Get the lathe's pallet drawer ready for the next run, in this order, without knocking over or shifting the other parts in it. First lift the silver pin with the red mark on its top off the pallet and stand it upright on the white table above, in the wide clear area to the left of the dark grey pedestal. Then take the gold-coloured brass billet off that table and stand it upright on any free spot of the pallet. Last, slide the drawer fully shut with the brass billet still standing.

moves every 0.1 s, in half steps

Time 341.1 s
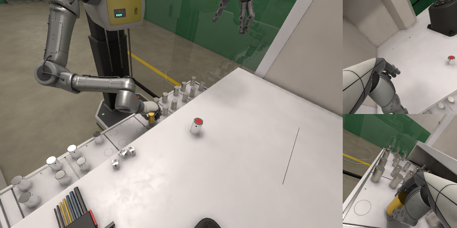C547 R492660392508598517586485549026t515529634i526572635m506572635r489566632e385610395 L557544411500600501427499568104t509510633i525388635m506387635r489387631e562500517

R499524502t501540482
R499516502t500531489i497481494m500489496
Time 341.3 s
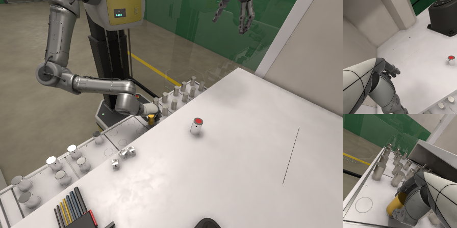C547 R492663392508598517586485549026t515529634i526572635m506572635r489566632e385611396 L557544411500600501427499568104t509510633i525388635m506387635r489387631e562500517

R499506502t500511498i499493499m500496499
Rt500499500i500501500m500501500
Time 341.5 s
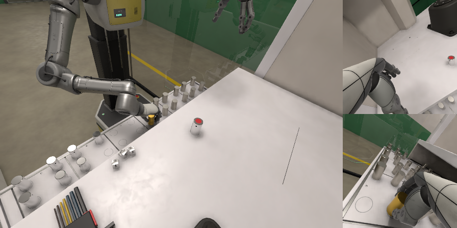C547 R492663393508598517586485549028t515529634i526573636m507573636r489566632e385611396 L557543411500600501427499568104t509510633i525388635m506387635r489387631e562500517

Rr500501500
Rr500502500
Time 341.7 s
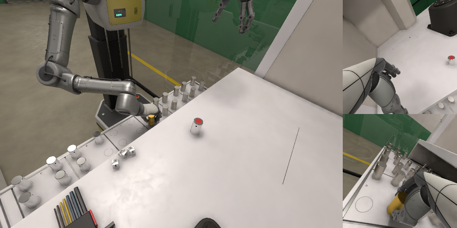C547 R492663393508598517586485549030t515528634i526574636m507574636r489566632e385611396 L557544411500600501427499568104t509510633i525388635m506387635r489387631e562500517

Rt500499500i500500499m500500499r500502500
Rt500497500i500502500m500502500r500504500
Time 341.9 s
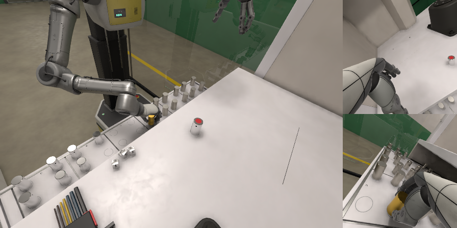C547 R492664392508598517586485549032t515527634i526575635m507575635r489568632e385611396 L557544411500600501427499568104t509510633i525388635m506387635r489387631e562500517

R499498502t499493500i499506500m500506500r500508500
Rt499492500i499510500m500510500r500512500
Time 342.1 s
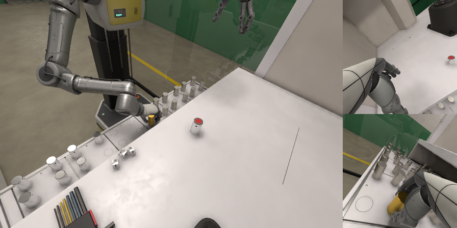C547 R492664392508598517586485549039t514523634i526579636m507578636r489574632e385611396 L557544411500600501427499568104t509510633i525388635m506387635r489387631e562500517

Rt499493500r500512500
Ri499503500m500504500r500509500
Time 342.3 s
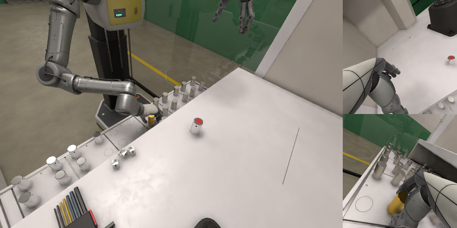C547 R492664392508598517586485549050t513519634i525585636m507584635r489582632e385611396 L557544411500600501427499568104t509510633i525388635m506387635r489387631e562500517

hold
Rm500499500
hold
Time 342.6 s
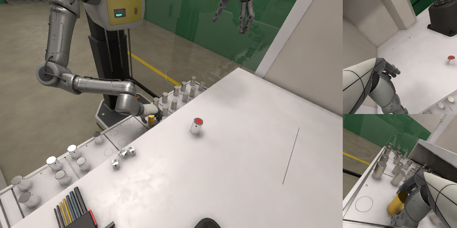C547 R492664392508598517586485549050t513518634i525584636m507584636r489585632e385611396 L557544411500600501427499568104t509510633i525388635m506387635r489387631e562500517

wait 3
R501498503
hold
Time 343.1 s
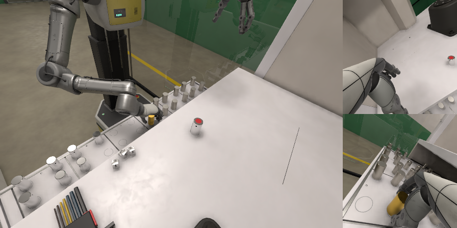C547 R492664393508598517586485549050t513518634i525584636m507584636r489585632e385611396 L557544411500600501427499568104t509510633i525388635m506387635r489387631e562500517

R501498503
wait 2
R499484502t499497500i500503500m500504500r500503500
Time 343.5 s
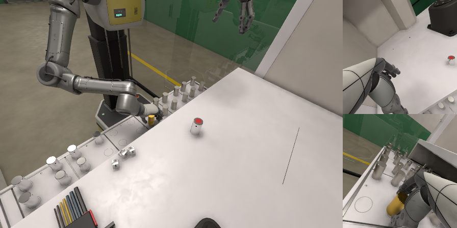C547 R492664393508598517586485549050t513518634i525584636m507584636r489585632e386611396 L557544411500600501427499568104t509510633i525388635m506387635r489387631e562500517

R499468502t499494500i500506500m500506500r500506500
R499442502t499495500
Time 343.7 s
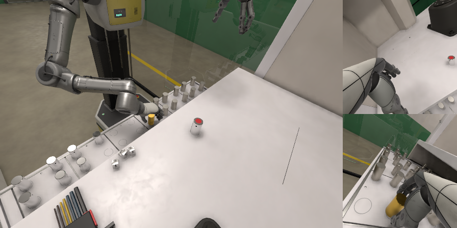C547 R492661392508598517586485549056t513515634i525587636m507587636r489588632e385610396 L557544411500600501427499568104t509510633i525388635m506387635r489387631e562500517

R497424501t500503500i500497500m500497500r500497500
R487418500501502496500t501509500i500491500m500492500r500491500
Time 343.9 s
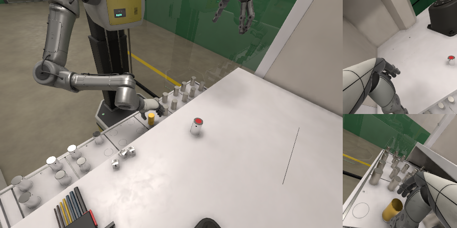C547 R492653392508598517586485549059t512513634i525588636m507588636r489589632e384608393 L557544411500600501427499568104t509510633i525388635m506387635r489387631e562500517

R472432501503508492500t502511500i500488500m500489500r500488500e463490498
R449462500505516487500t502511501i500489500m500489500r500489500
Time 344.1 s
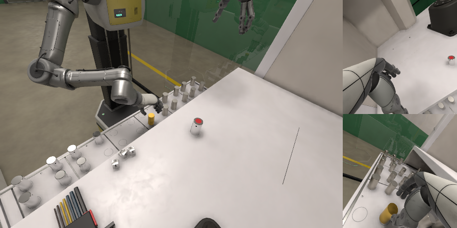C547 R490646392511598517587482547044t514521634i525580636m507581636r489581632e380606393 L557544411500600501427499568104t509510633i525388635m506387635r489387631e562500517

R435494499507520479500t502510501i500489500m500489500r500489500
R429520497510524476500t501509500i500489500m500489500r500489500
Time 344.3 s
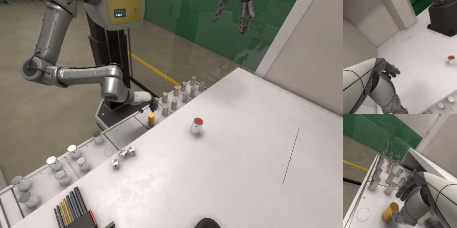C547 R484644392519597518588476540030t515527635i525573636m507574636r489574632e370608397 L557544411500600501427499568104t509510633i525388635m506387635r489387631e562500517

R430534499511526474500t502509500i500493500m500489500
R435540505509526474500t501505500i500494500m500494500r500494499
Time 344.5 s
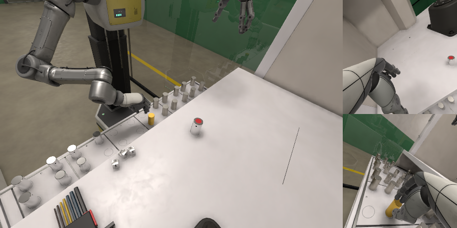C547 R479646392526595519589469533021t515531635i525568636m507569636r489569632e360610404 L557543411500600501427499568104t509510633i525388635m506387635r489387631e562500517

R437542510509528474500t501504500i500496500m500496500r500496499
R437540517509528474500t500503499i500497499m500498499r500497500
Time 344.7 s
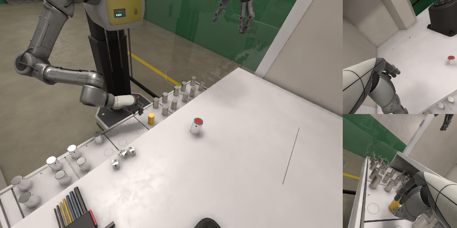C547 R471651392540590519588457521013t516535635i525564636m507564636r489565631e352612414 L557544411500600501427499568104t509510633i525388635m506387635r489387631e562500517

R438540521509528474500t501512496i499493497m500495498
R441538531507526473500t500501500i500499500m500499500e451526612
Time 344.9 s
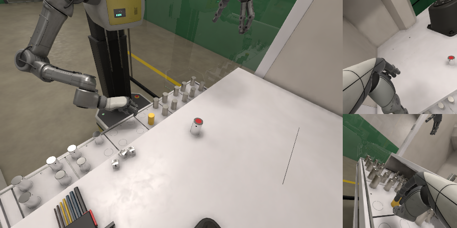C547 R465655394550585517585448511006t517539633i524561635m507562635r489564631e345614424 L557544411500600501427499568104t509510633i525388635m506387635r489387631e562500517

R445536538507526473500t500505498i500497499m500498499
R449532544509528474500t500510497i499494498m500497499
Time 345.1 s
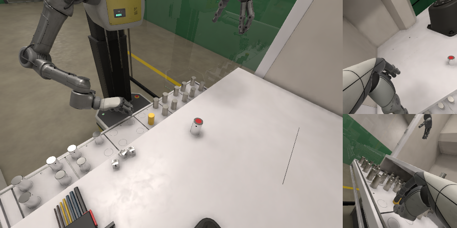C547 R459658397560579514580440502004t517541633i524561635m507561635r489563632e340617437 L557544411500600501427499568104t509510633i525388635m506387635r489387631e562500517

R452528549509528474500t500498501i500502500m500501500
R455530550509528474500m500503501
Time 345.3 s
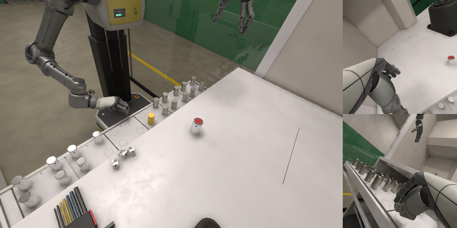C547 R456660400566574511575434494000t518546632i524558634m507559634r489563632e338619450 L557544411500600501427499568104t509510633i525388635m506387635r489387631e562500517

R459534552509526474500
R464546549509526474500
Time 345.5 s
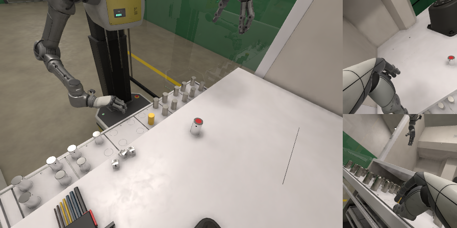C547 R450664407575566505565426483007t517540634i524562635m507562635r489563632e340621465 L557544411500600501427499568104t509510633i525388635m506387635r489387631e562500517

R471558541508524475500i500500501
R487566525506518481500e556524559
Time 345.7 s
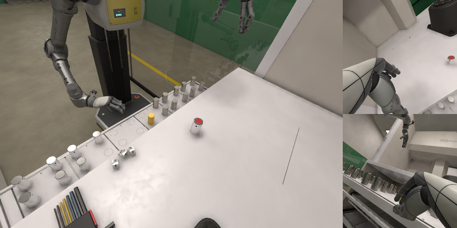C547 R447670411581558500556421475008t517539634i525563635m507563635r489563632e345624477 L557544411500600501427499568104t509510633i525388635m506387635r489387631e562500517

R501564509505512487500e540520507
R507548498e525514483
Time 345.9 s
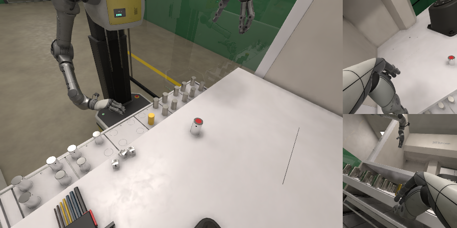C547 R448676412584554496551419471008t517539634i524562636m507563635r489563632e350626479 L557544411500600501427499568104t509510633i525388635m506387635r489387631e562500517

R506528496501502498500e516510484
R503512497
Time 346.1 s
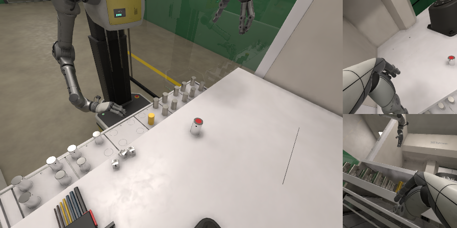C547 R448680411585553496549418471007t517539634i524562636m507563635r489563632e352627477 L557544411500600501427499568104t509510633i525388635m506387635r489387631e562500517

hold
hold
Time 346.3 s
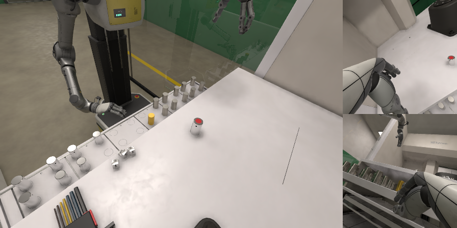C547 R448680411585553496549418471007t517539634i524562636m507563635r489563632e352628477 L557544411500600501427499568104t509510633i525388635m506387635r489387631e562500517

hold
R506498496
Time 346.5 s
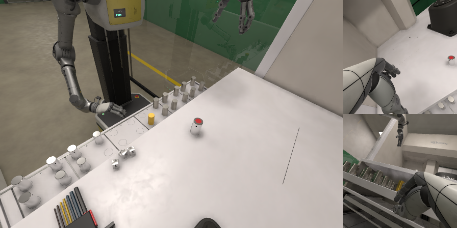C547 R448680411585553496550418471007t517539634i524562636m507563635r489563632e352628477 L557544411500600501427499568104t509510633i525388635m506387635r489387631e562500517

R511498491
R515498486
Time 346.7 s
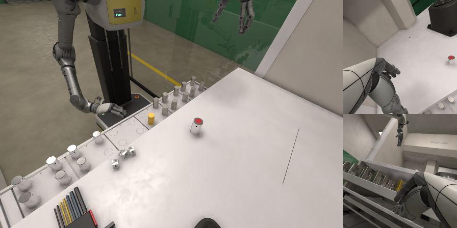C547 R450680410585553496550418471007t517539634i524562636m507563635r489563632e353628476 L557544411500600501427499568104t509510633i525388635m506387635r489387631e562500517

R518498483
R525498477
